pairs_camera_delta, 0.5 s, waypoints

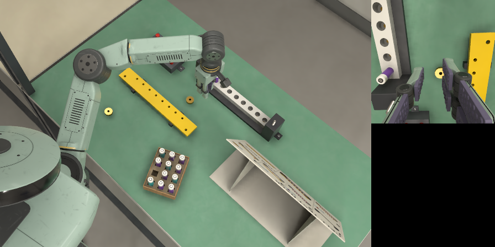R 72 -120 1417, -3 42 91, -72 62 -31, 25. Base. Camera 1367, 3 -43 -90

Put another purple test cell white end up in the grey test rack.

position x=-88 y=+166 z=-76 rotation rx=-1.8 ry=+14.7 rz=+31.5 | base forward=+0 left=+0 turn_left=+0.0
